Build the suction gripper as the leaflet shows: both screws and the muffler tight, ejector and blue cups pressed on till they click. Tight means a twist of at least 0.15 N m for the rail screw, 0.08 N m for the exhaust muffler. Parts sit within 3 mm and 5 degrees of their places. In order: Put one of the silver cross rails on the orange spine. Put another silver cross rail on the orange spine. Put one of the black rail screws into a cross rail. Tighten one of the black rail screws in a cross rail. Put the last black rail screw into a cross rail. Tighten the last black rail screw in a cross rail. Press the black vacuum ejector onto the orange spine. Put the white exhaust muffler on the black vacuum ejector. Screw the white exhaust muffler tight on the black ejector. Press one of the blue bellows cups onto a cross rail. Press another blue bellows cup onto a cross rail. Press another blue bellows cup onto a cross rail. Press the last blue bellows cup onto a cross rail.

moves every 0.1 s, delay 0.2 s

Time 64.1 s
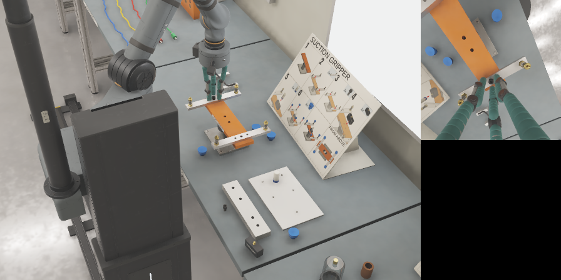C543 R502789621500600500419500441023e477668595

R499502500500500500477
hold
hold
hold
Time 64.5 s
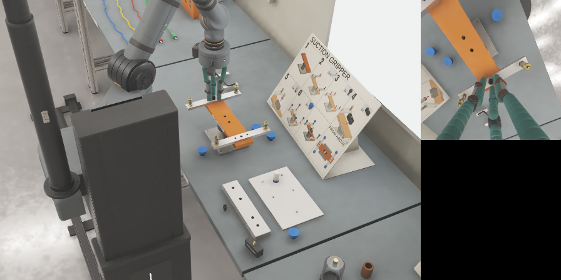C543 R502789621500600500419500441020e477669595

hold
hold
hold
hold
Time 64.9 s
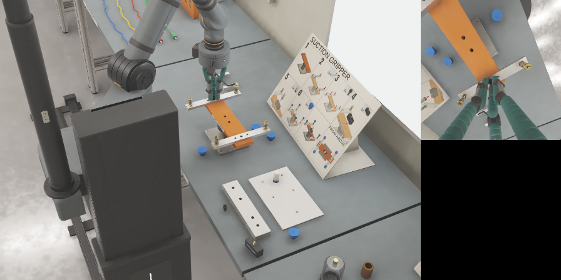C543 R502789621500600500419500441012e477669595

R500500500500504500500
R500501500500522500500
R500501500500542500500
R500501500500551500500
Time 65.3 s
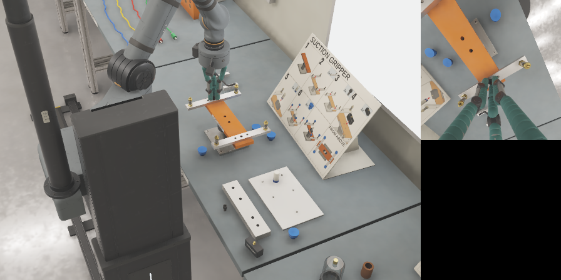C543 R502789621500600500415500447012e477669595

R500501500500552500500
R500501500501552500500
R500501500501553500500
R500501500500553500500
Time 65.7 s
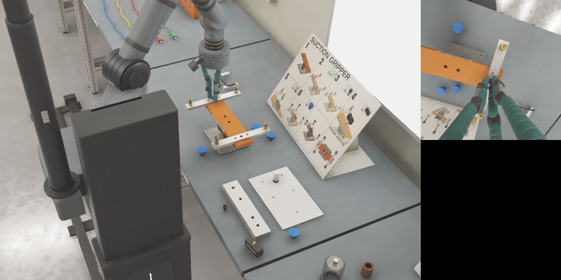C543 R502789621500600500402500519012e476670596

R500501500500552500500
R500501500500553500500
R500501500501553500500
R500501500501554500500
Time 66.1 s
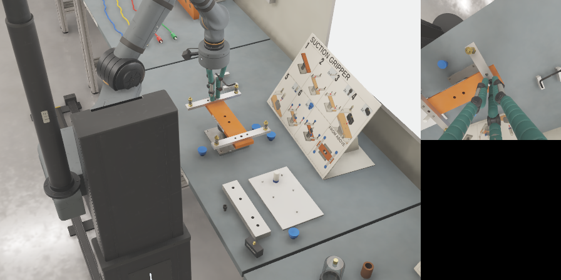C543 R502789621500600500445500583011e474671596

R500501500500553500500
R500501500500554500500
R500502500500554500500
R500502500500554500500
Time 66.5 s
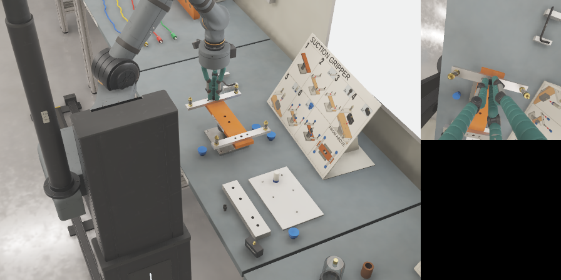C543 R502789621500600500521500598012e472672595

R500502500500550500500
R500501500500530500500
R500501500500511500500
hold
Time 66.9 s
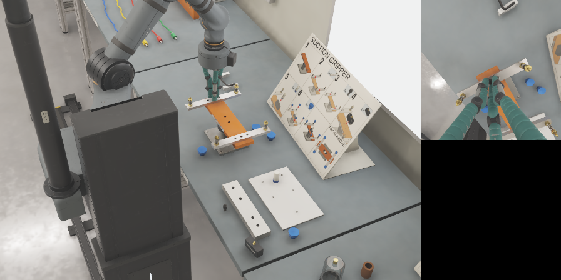C543 R502790621500600500581500558010e470673595

hold
R500501500500520500500
R500501500500537500500
R500501500500527500500
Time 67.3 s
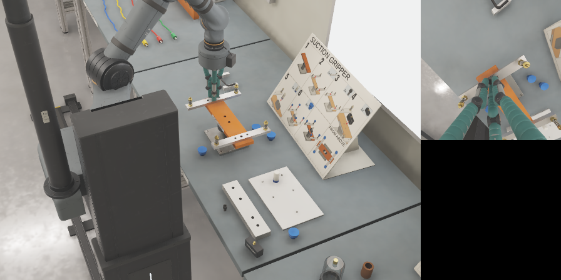C543 R502790621500600501586500551011e470673595

R500502500500510500500
hold
hold
R500502500500500500510
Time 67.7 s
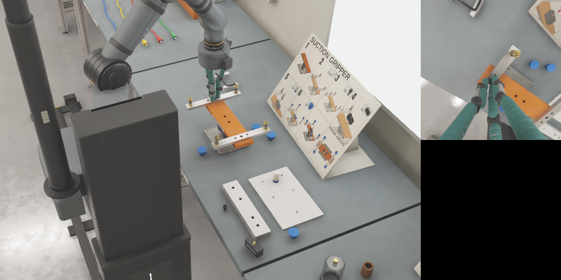C543 R502790621500600500598500522012e469674595

R500502500500500500509
hold
hold
hold
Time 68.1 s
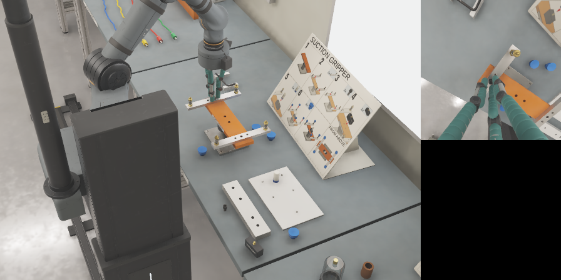C543 R502789621501600501598499521018e469674595

hold
R500502500
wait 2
R500496500
R500488500
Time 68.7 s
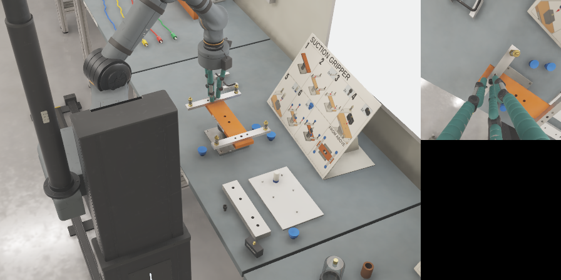C543 R502789621501600501598499521020e469674595

R501474501
R500463500
R500458500
R500460500
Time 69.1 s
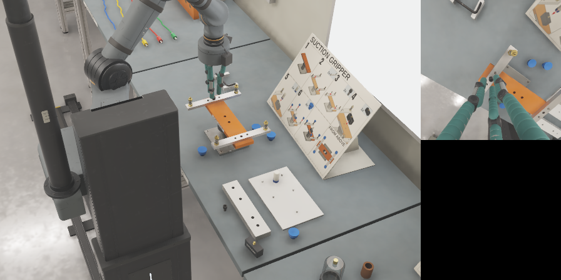C543 R502783621500600501598499521021e467671593

R501470500499500501500
R501482500
R500492501
hold
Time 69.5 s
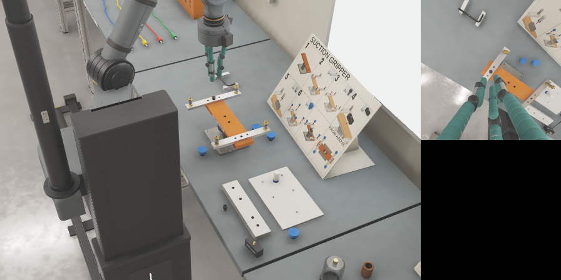C543 R502767621501600500598499521021e462664588

hold
hold
B498500500
B490500500
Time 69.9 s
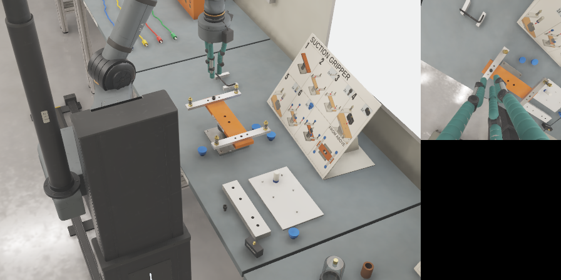C543 R502765621500600500598500521021e462664588

B480500500
B469500500
B459500500
B451500501
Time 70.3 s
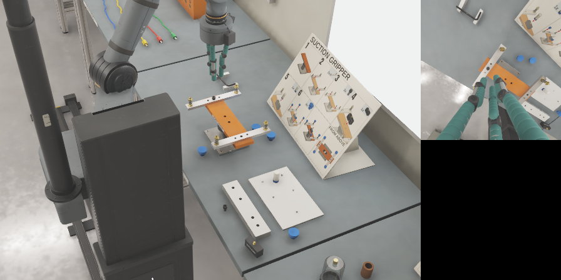C543 R504765616500600500598500521021e463664584

B445500501
B440500500
B436501500
B435501501
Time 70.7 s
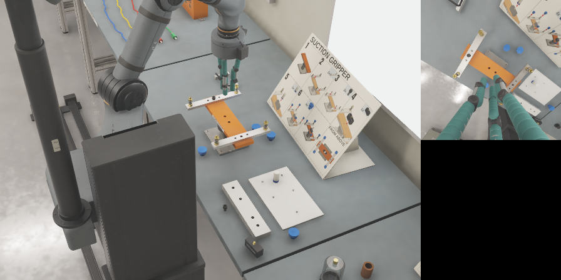C543 R514765595500600500598500522021e472664566

B435500501
B436500500
B439500500
B444500501
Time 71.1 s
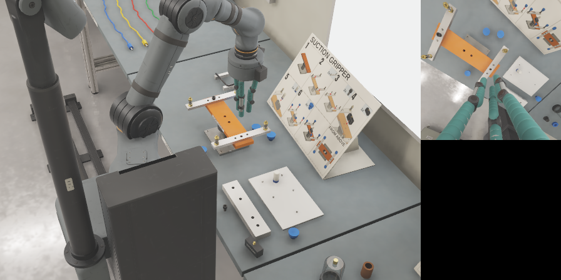C543 R525765569500600500598500522021e483664539

B450501501
B459501500
B468500500
B477500500
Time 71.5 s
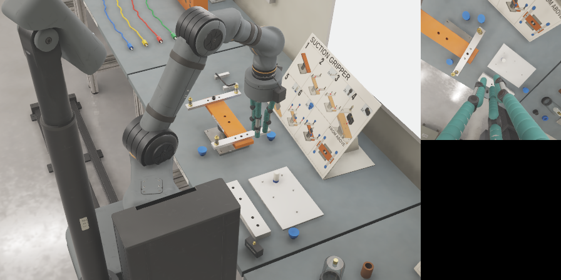C543 R535765547500600500598500522021e494664516

B487500500
hold
hold
hold
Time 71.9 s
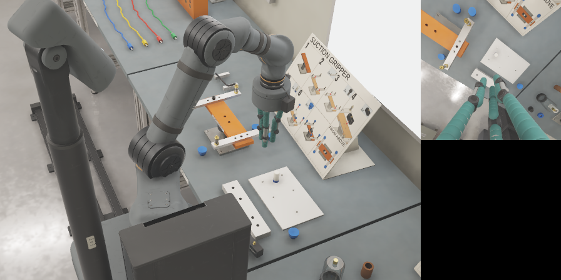C543 R539765539500600500598500522021e498664506

hold
hold
hold
hold
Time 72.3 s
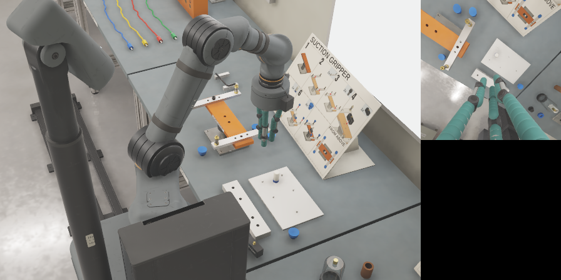C543 R539765539500600500598500522021e498664507

R495502497500500500503
R488504491
R478507483
R470510477500498500500
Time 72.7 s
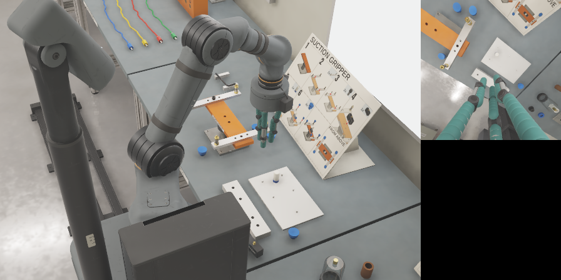C543 R537766538500600500598500522021e498664506

R467511475500485500500
R468512476499471500500
R471517478499463500500
R473522480499459500500
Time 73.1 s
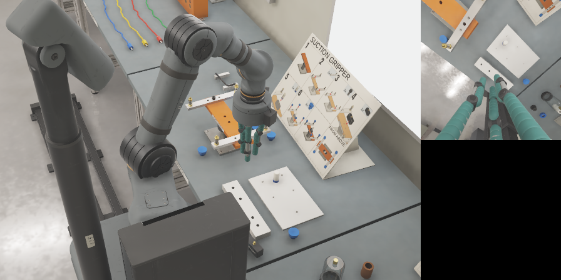C543 R525770528500600501593500537024e489660501

R477528482499458500500
R482532486499458500500
R487536491500457501500e516515512
R493538495500458501500e518521514
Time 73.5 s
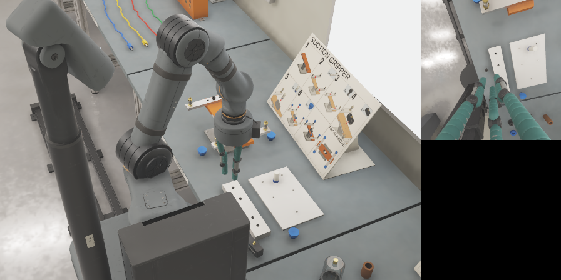C543 R514781520501600500554500584024e485659499

R496539497500462500500e521526516
R499537499500468499500
R500528500500481499500
R500518500
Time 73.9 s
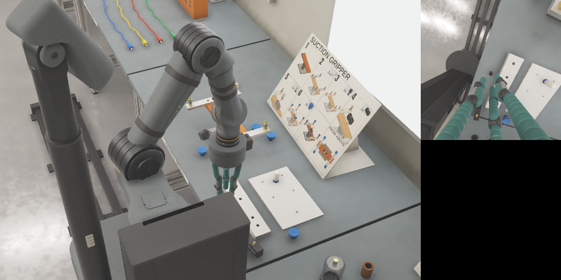C543 R510798518499600500496500600024e493667505

R500508499500499500500
hold
hold
hold
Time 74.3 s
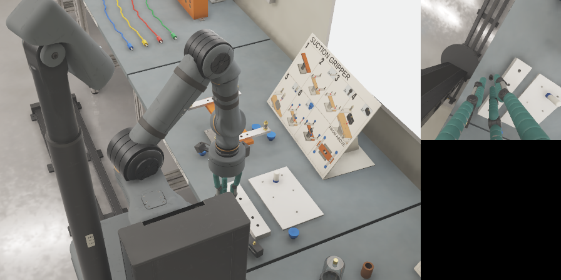C543 R511805518500600500485500599024e499674509

R500504500
R499509500e501508502
R500512501
R500513501
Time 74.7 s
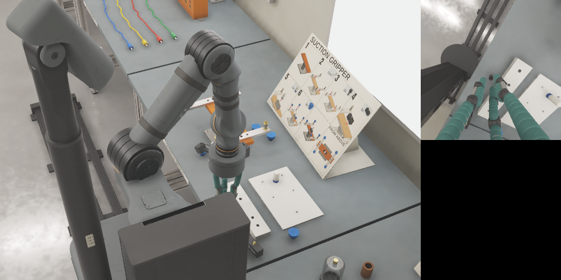C543 R511806518500600500485500599024e499675509

R500512500
R500509500
R500505500
hold
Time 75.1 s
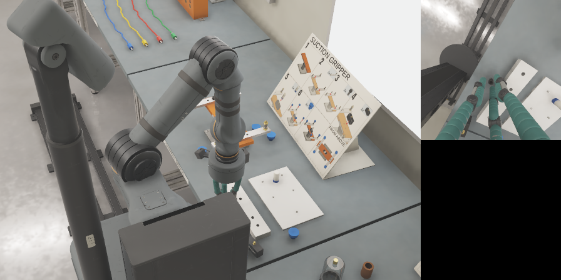C543 R511812518500600500485500599024e501679511

hold
hold
R500500500500500500476
hold
hold
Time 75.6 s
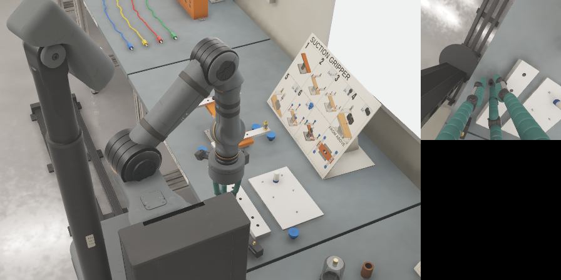C543 R511812518500600500485500599024e502681511

hold
hold
hold
hold
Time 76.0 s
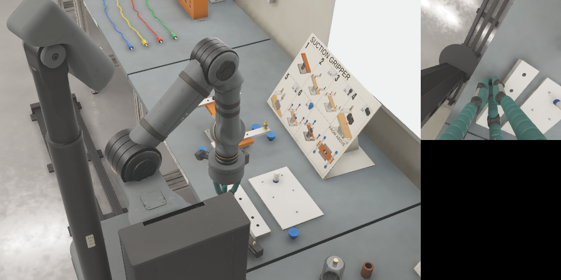C543 R511812518500600500485500599012e502681511

hold
hold
hold
R500492500500498500500
R500482501500493500500
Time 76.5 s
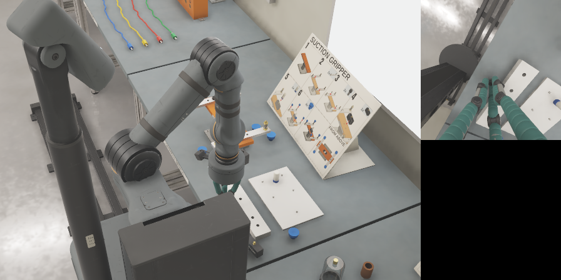C543 R511812518500600500485500599011e502681511

R501471503500477500500e479479488
R502463506500462500500
R503461514500455500500
R505465522499454500500
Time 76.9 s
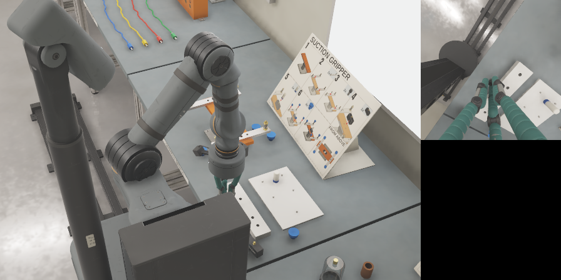C543 R511805518500600500468500595011e497675508

R508471531499453501500
R509477536500453501500
R510483539500454500500
R511488541500453500500
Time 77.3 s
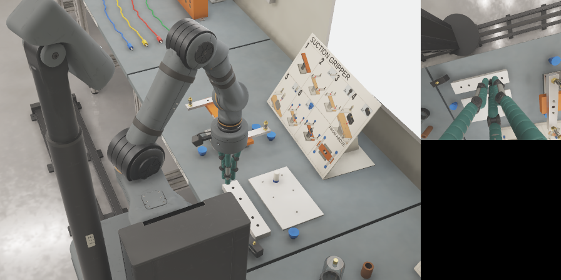C543 R513789528500600500415500552011e489665507

R510492543501453501500
R511495544501453501500
R511498543501453500500
R511500543501453500500
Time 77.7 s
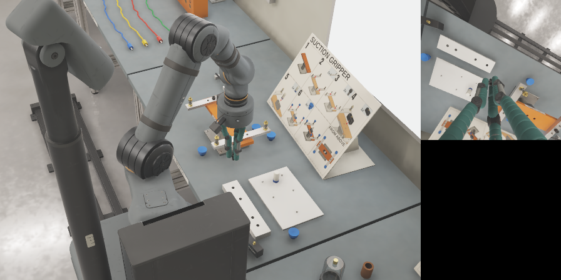C543 R517783545500600499401500484011e491667514

R510502543501454500500
R510506540501458500500
R507509529502473500500
R505510517502490500500
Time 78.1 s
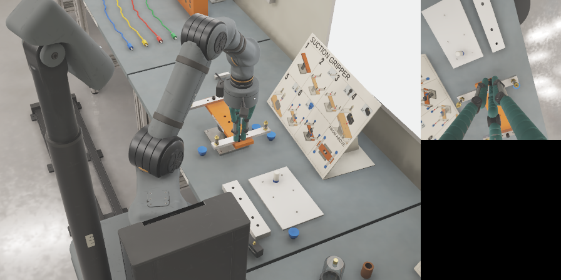C543 R522783564500600498436499423011e497673525

R502506507
R500502502
hold
hold
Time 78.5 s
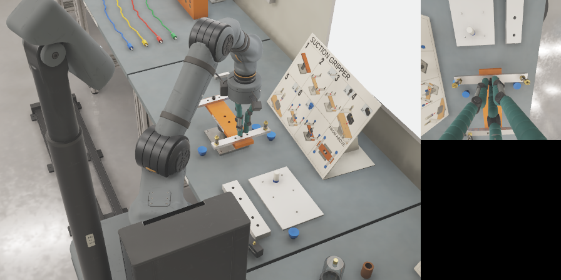C543 R524786573500600500457500410011e500679531

R500501500
hold
R501502500
R501503500
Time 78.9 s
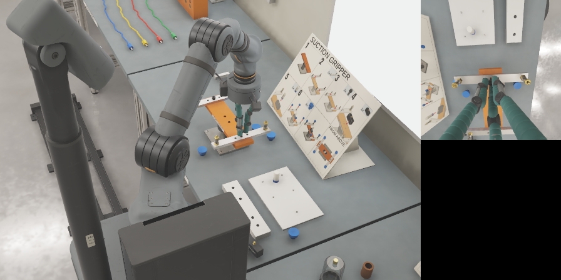C543 R524786573500600500456500410011e500679531

R500503500
R500503500
hold
hold
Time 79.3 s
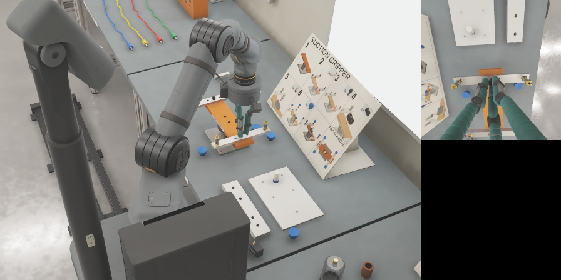C543 R524788573500600500456500410011e500679531

hold
R500503500
R500506500500504500500
R500505500500523500500
R500502501500543500500
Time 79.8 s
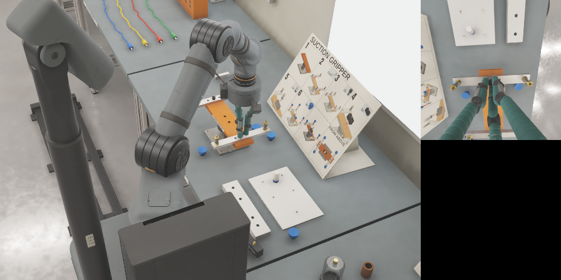C543 R524789573500600500455500410011e500680532

R500501501500553500500
R500501501500555500500
R500501501501555500500
R500501501501554500500
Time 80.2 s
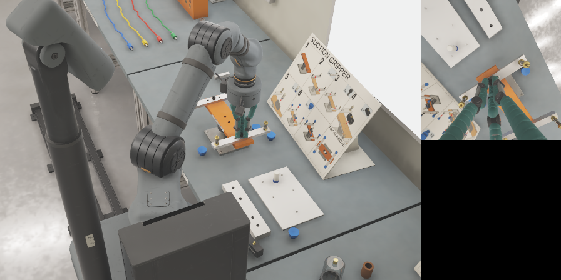C543 R524789573500600500410500456011e500681532

R500501501500555500500
R500501501500554500500
R500501501501554500500
R500502501500555500500
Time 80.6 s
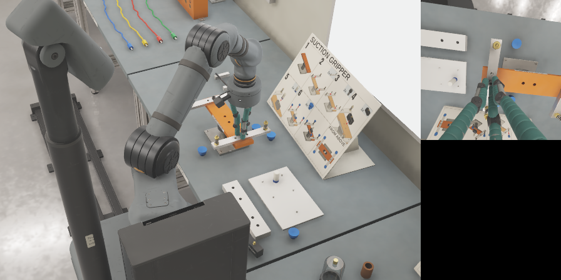C543 R524789573500600500407500537011e498683532

R500502501500555500500e495507499
R500502501500554500500
R500502501501554500500
R500502501501555500500
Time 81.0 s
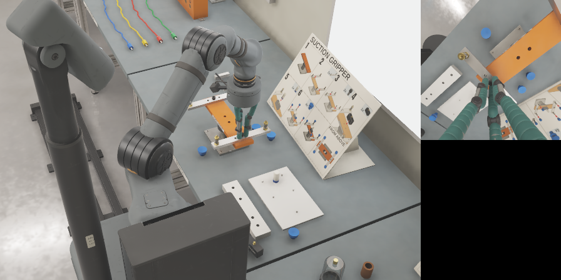C543 R524789573500600500465500594011e496685531

R500502501500555500500
R500502501500555500500
R500502501500554500500
R500502501500554500500
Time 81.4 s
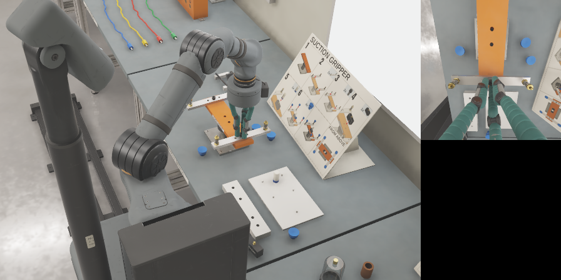C543 R524789573500600500546500589011e495687531

R500502501500554500500
R500502501500554500500
R500502501500555500500
R500502501500555500500
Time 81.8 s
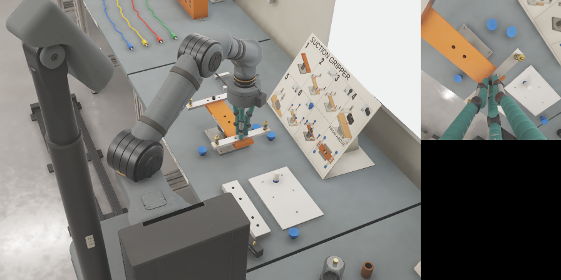C543 R524789573500600500597500526011e493689530

R500502501500555500500e496511499
R500502501500551500500
R500502501501531500500
R500502501501511500500
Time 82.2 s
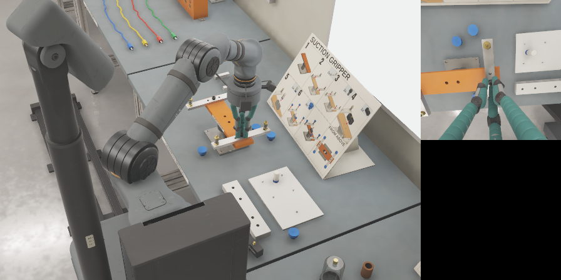C543 R524789573500600500584500445011e492692530

hold
hold
R500502501500499500511
hold
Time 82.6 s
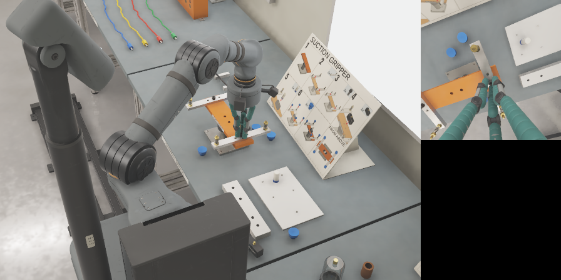C543 R524789573500600500572500431011e492693529

hold
hold
hold
R499503500
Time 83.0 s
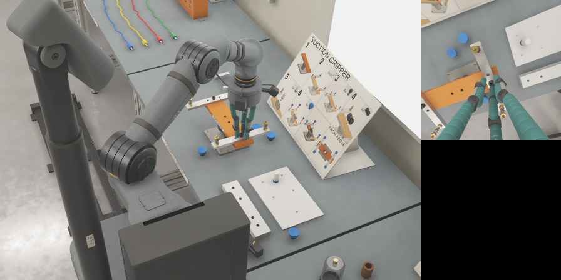C543 R524789573500600500572500431022e492693529

hold
R499499500
R499496500500495499500
R500495500500475499500
R500497500500454500500
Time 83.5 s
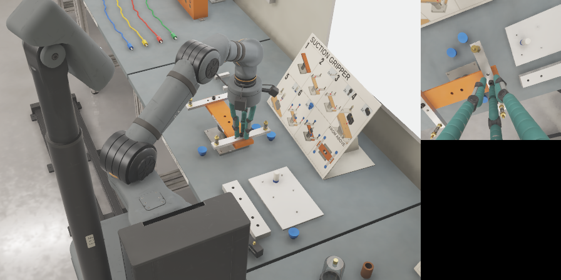C543 R524789573499600500572501431022e492693529

R501500500500445500500
R501500500500443500500
R499500500500443500500
R499500500500444500500
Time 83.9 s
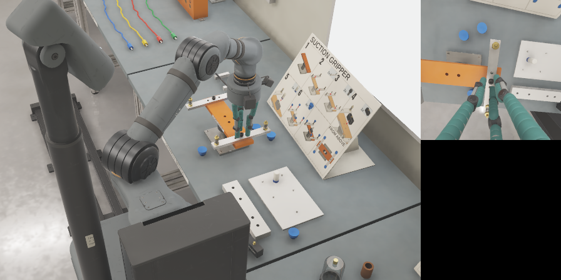C543 R524788573500600500598500482023e492690529

R500500500500443500500
R501500500500443500500
R500500500500443500500
R500500500500444500500
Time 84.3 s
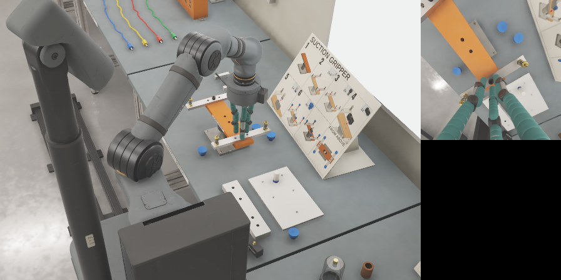C543 R524788573500600500577500563023e493688530

R500500500500443500500
R500500500500442500500
R500500500500443500500
R500500500500443500500
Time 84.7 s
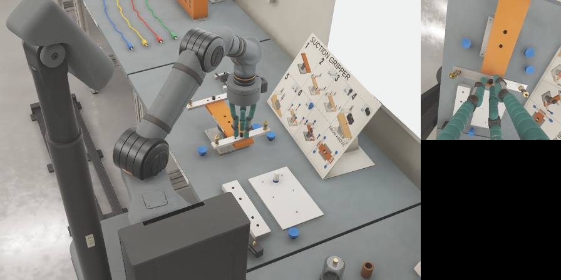C543 R524788573500600500501500600023e495685530

R500500500500444500500
R500500500500443500500
R500500500499443500500
R500500500499444500500
